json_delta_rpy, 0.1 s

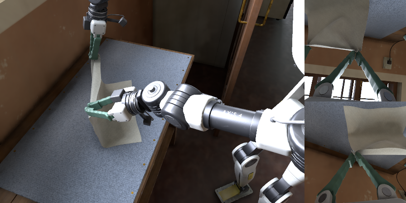R 617 -544 192, 26 -3 -97, 13 99 0, 2. L 702 -274 195, 64 -60 -47, 69 73 0, 1. Camera 747 264 780, -29 -61 -74, -90 43 0

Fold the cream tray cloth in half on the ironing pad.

{"right": {"grip": 0.00}, "left": {"grip": 0.00}}
